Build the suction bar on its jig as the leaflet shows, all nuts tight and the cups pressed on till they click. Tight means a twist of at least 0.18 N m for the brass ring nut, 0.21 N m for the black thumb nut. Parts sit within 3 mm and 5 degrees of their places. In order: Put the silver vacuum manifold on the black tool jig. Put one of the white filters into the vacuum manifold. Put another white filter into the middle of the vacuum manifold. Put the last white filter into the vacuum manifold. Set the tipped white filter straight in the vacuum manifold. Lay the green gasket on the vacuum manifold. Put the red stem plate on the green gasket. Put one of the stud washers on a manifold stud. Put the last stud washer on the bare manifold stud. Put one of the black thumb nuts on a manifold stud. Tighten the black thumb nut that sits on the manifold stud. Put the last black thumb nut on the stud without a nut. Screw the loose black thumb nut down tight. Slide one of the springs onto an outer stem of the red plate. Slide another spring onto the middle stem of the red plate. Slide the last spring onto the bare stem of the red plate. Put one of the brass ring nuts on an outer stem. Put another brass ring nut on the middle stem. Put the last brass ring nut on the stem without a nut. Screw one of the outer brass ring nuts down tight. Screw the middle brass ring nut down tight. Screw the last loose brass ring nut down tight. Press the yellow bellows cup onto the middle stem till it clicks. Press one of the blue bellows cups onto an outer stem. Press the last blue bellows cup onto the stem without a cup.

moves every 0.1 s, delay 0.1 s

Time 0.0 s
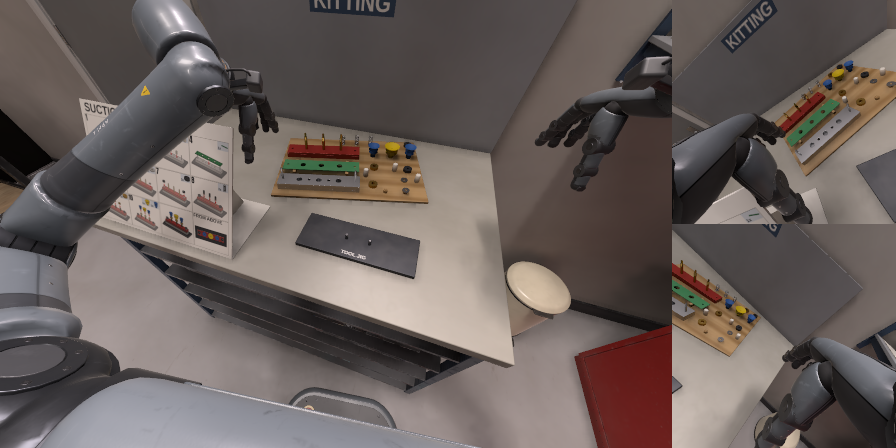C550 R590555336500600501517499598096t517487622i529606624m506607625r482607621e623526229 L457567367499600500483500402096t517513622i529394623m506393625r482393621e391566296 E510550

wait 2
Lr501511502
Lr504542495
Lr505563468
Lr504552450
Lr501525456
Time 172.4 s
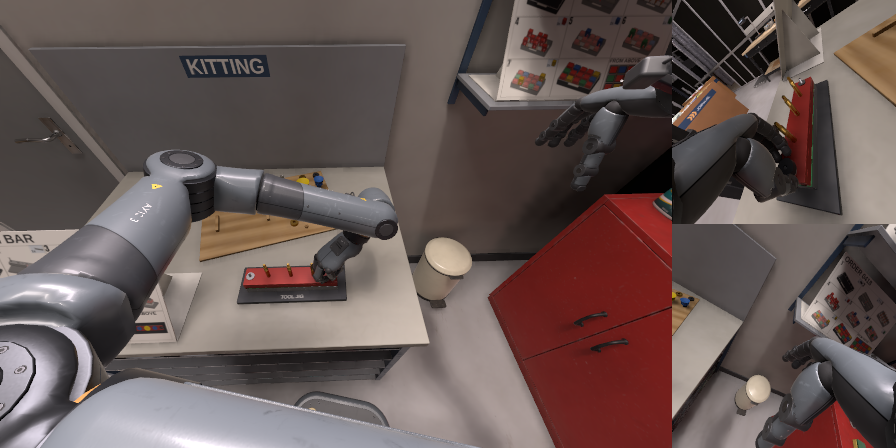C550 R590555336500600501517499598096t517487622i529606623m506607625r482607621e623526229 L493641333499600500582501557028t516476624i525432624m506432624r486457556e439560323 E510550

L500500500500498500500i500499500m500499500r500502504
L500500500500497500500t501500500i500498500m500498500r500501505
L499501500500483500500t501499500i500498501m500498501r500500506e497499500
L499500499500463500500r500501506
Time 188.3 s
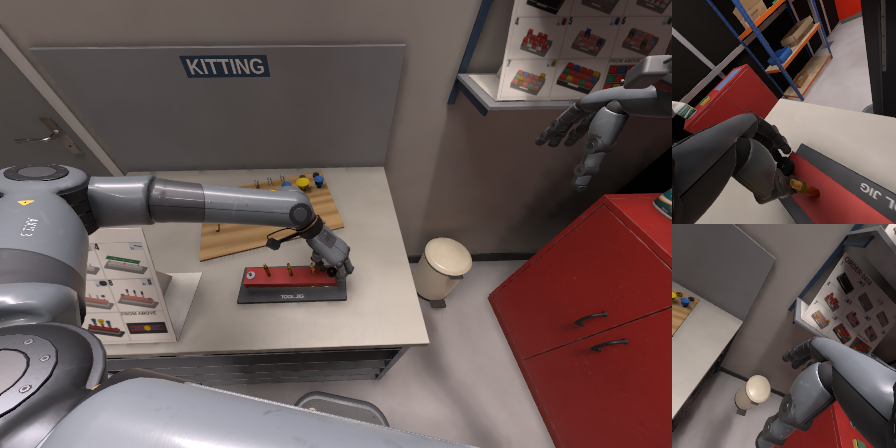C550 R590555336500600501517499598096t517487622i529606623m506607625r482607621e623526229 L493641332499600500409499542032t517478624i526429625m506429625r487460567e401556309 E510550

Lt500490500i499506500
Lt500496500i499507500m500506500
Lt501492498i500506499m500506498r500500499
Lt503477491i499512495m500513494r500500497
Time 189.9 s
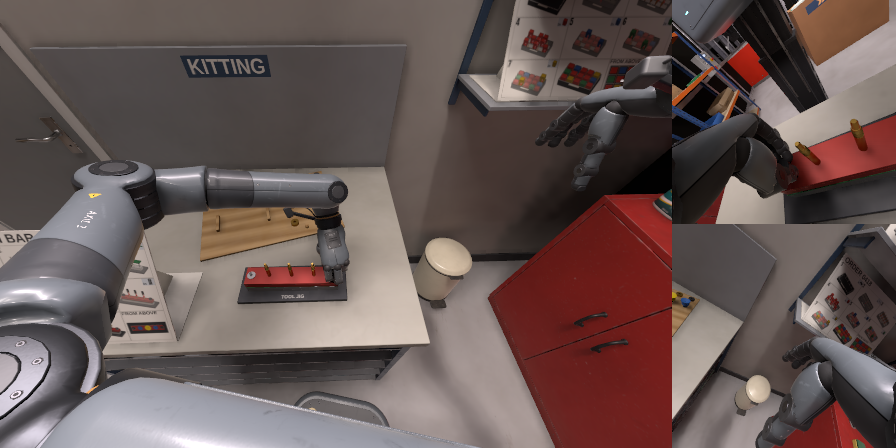C550 R590555336500600501517499598096t517487622i529606623m506607625r482607621e623526229 L493642332499600500470500596010t522466622i524442623m506436624r487459558e419560318 E510550

L503499501t500501500i500498500m500499500
Lt499501500i500498500m500498500
Lt499502500i500498500m500498500
Lt497507500i501493500m500494500r500500502
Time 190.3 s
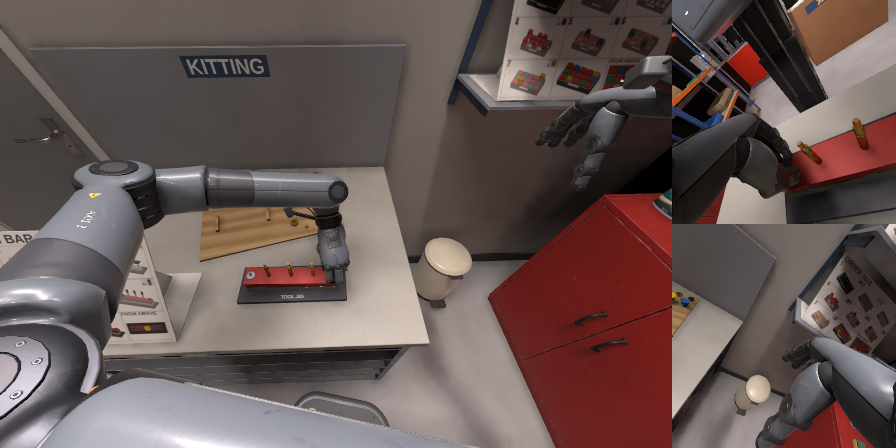C550 R590555336500600501517499598096t517487622i529606623m506607625r482607621e623526229 L493642332499600500471500596015t525468623i525439623m506434624r487460559e418560318 E510550

Lt493510500i501490500m500495500r500500505
Lt491510500i501492501m500497500r500500505
Lt494505500r500500505
R499500500 L499500500t498501501
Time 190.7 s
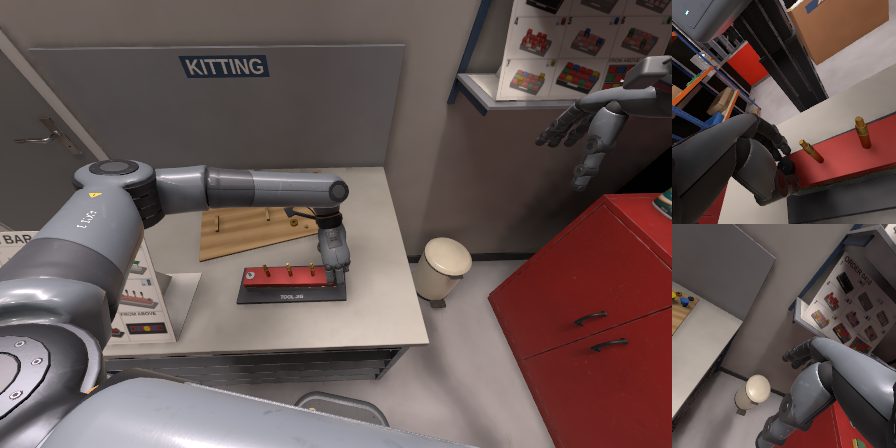C550 R590555336500600501517499598096t517487622i529606623m506607625r482607621e622526229 L493641332500600500470500596032t518478623i526430624m506429624r487460564e418560318 E510550

Lt500499501r500500502
hold
Lr500500501
hold
L500497500
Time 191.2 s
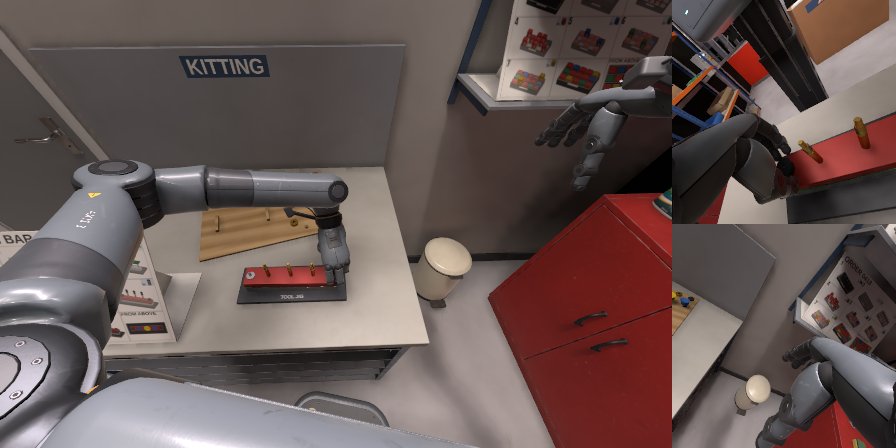C550 R590555336500600501517499598096t517487622i529606623m506607625r482607621e623526229 L493641332500600501470499595032t517478624i526429624m506429624r487460566e418560318 E510550

L501491500
L500484500500499500500
L497480500500496500500
L495475501500492500500
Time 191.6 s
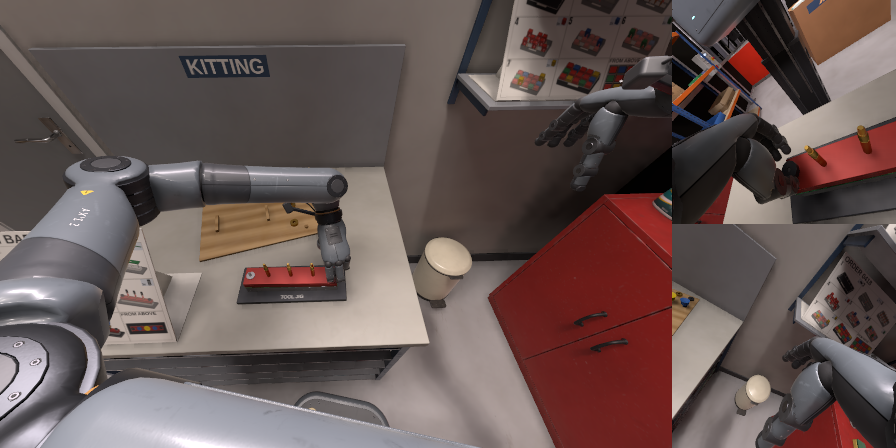C550 R590555336500600501517499598096t517487622i529606623m506607625r482607621e622526229 L493637332500600501469499595032t517478624i526429624m506429624r487460567e417558318 E510550

L492467502500488500500e480478493
L489461502500484500500
L487459503500482500500
L487461503500482500500
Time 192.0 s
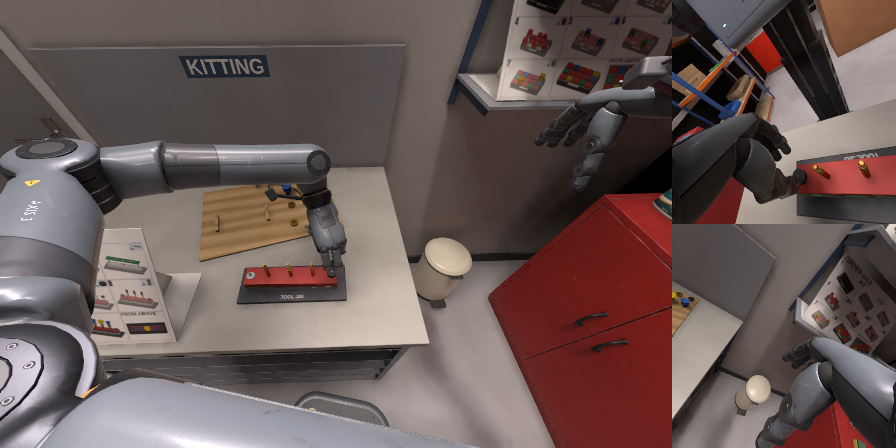C550 R590555336499600501517499598096t517487622i529606623m506607625r482607621e622526229 L489622333500600501450499587032t517478624i526429624m506429624r487460567e409550314 E510550

L487464503499482500500
L486466503499482500500
L486469504499482500500e479479480
L486470504500482500500
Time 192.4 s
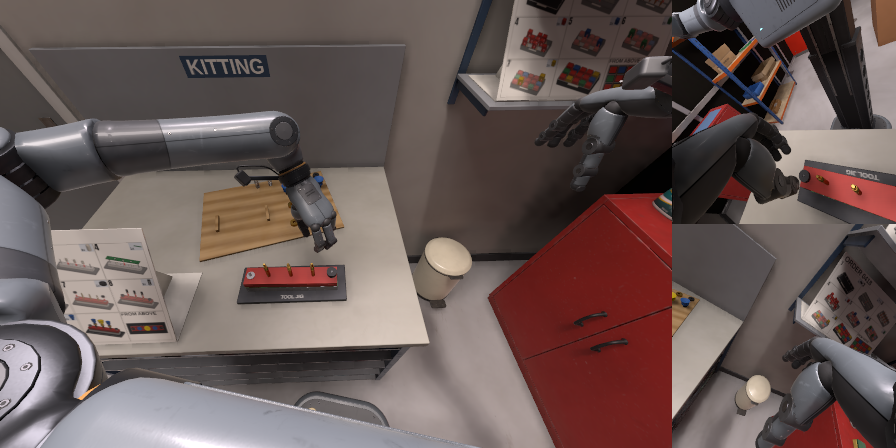C550 R590555336499600501517499598096t517487622i529606623m506607625r482607621e623526229 L483606334500600501428499570032t517478624i526429624m506429624r487460567e398542307 E510550

L486472503500482500500
L485473503500482500500
L484475504500482500500
L485477504499482500500
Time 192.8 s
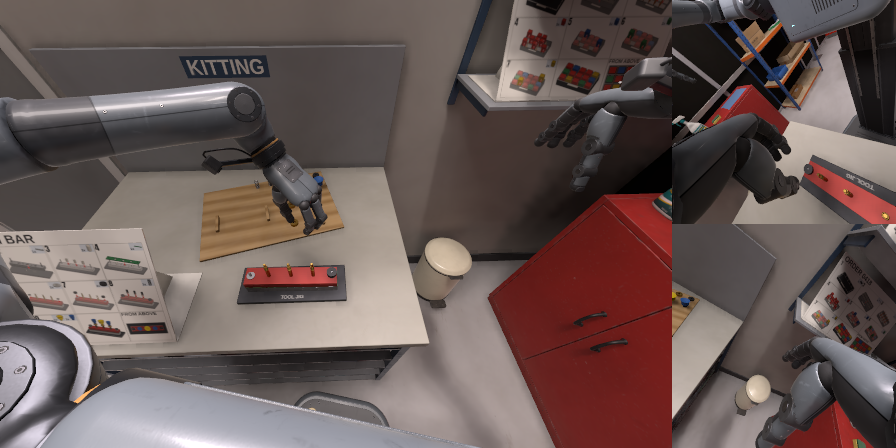C550 R590555336499600501517499598096t517487622i529606623m506607625r482607621e623526229 L477594336500600501412499547032t517478624i526429624m506429624r487460567e390534297 E510550

L485478504499482500500
L485479504500482500500
L485479503500482500500
L485481503500482500500
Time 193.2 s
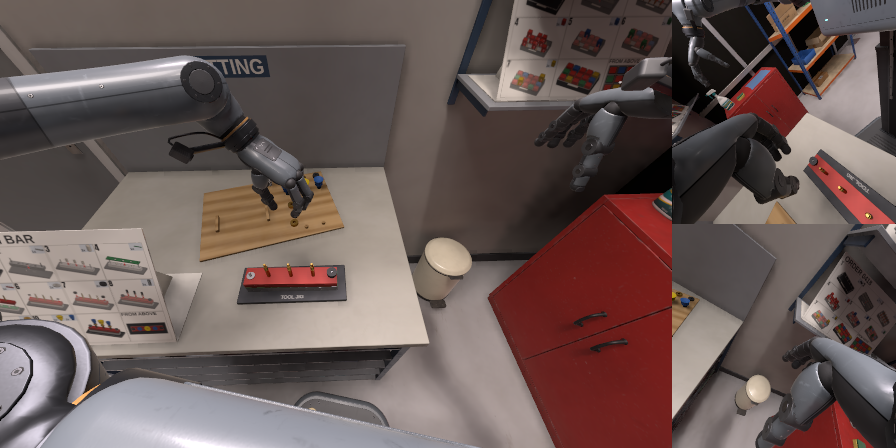C550 R590556336499600501517499598096t517487622i529606623m506607625r482607621e623526229 L470584338500600501402500521032t517478624i526429624m506429624r487460567e384528286 E510550

L484482504500482500500
L484483504500482500500
L485484504500483500500
L485485504500482500500
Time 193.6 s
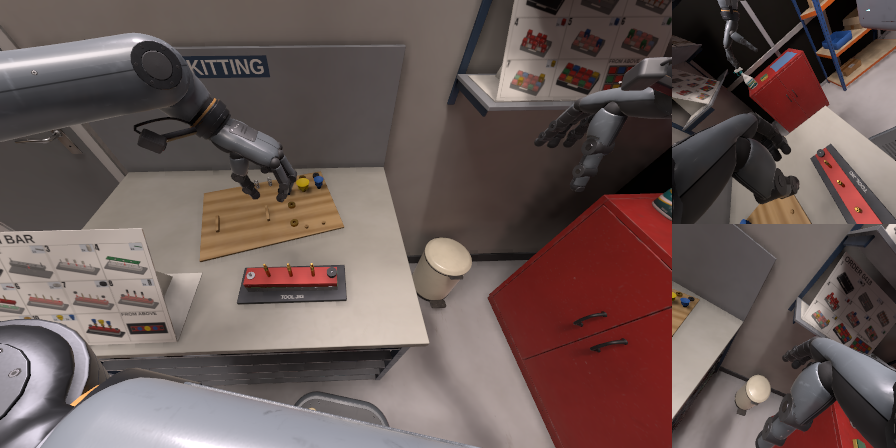C550 R590555336500600501517499598096t517487622i529606623m506607625r482607621e623526229 L463576339500600501400500494032t517478624i526429624m506429624r487460567e380524276 E510550

L485486504500482500500
L485487504500482500500
L484488503500482500500
L484489503500482500500
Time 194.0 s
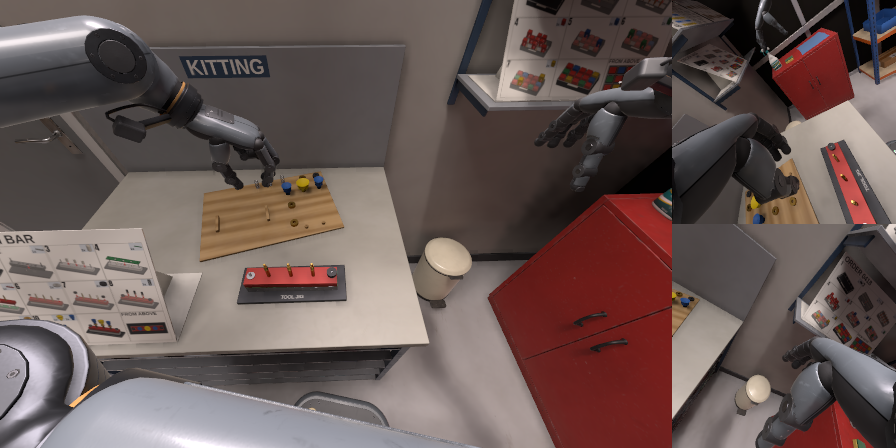C550 R590555336500600501517499598096t517487622i529606623m506607625r482607621e623526229 L457570341500600501406500467032t517478624i526429624m506429624r487460567e379522266 E510550

L485490503500482500500
L486491504500482500500
L486492504500482500500e499500485
L486494503500482500500
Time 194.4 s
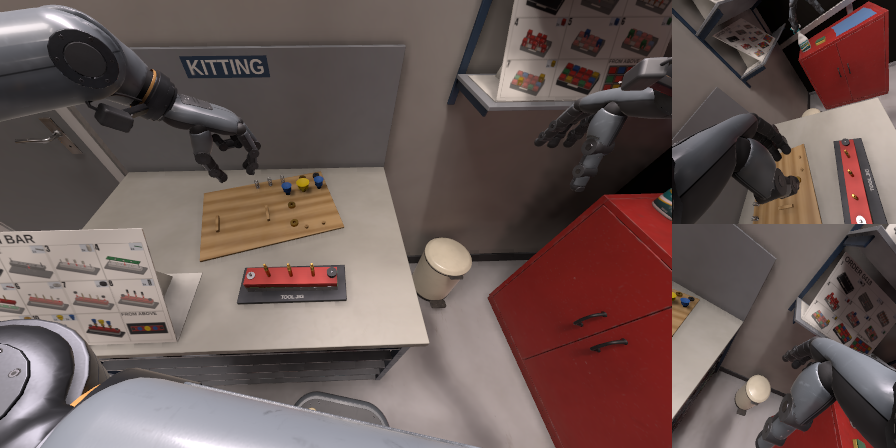C550 R590555336500600501517499598096t517487622i529606623m506607625r482607621e623526229 L450566342500600501418501442032t517478624i526429624m506429624r487460567e378520258 E510550

L486495503500482500500
L486497503500482500500
L487498503500482501500
L489499503500483501500
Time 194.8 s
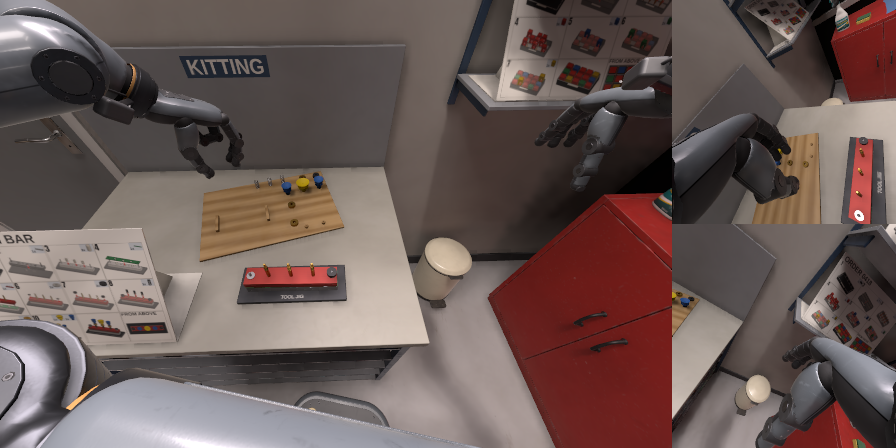C550 R590555336500600501517499598096t517487622i529606623m506607625r482607621e623526229 L444564344501600501437501422032t517478624i526429624m506429624r487460567e378519251 E510550

L490501503500485500500
L492502502500488500500
L496501501501493500500
hold
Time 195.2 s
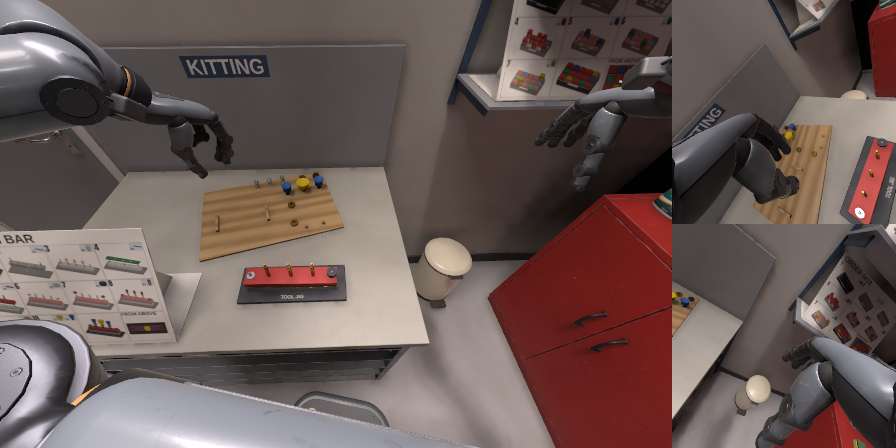C550 R590555336500600501517499598096t517487622i529606623m506607625r482607621e623526229 L440564345500600500454500411032t517478624i526429624m506429624r487460567e378518248 E510550

hold
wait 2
Rr501487501
Rr503461495
Rr505440469
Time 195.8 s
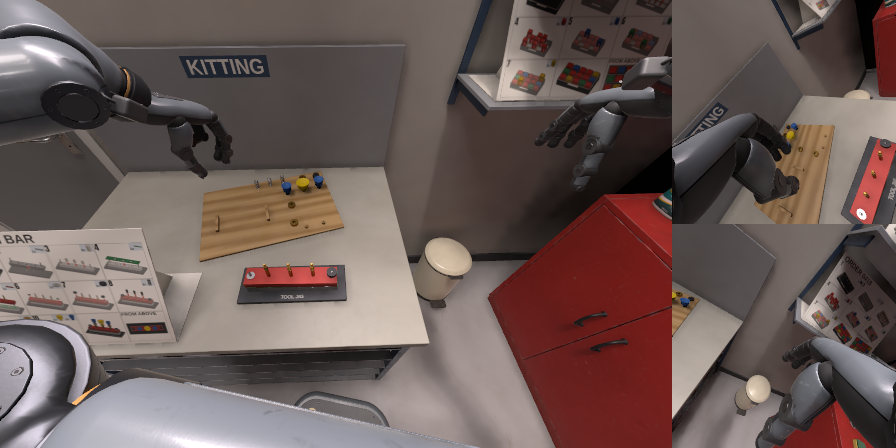C550 R590555336500600501517499598096t517487622i529606623m506607625r483599622e623526229 L440564345500600501455501411032t517478624i526429624m506429624r487460567e379518247 E510550

Rr504449452
Rr501474453
hold
Rr500500491
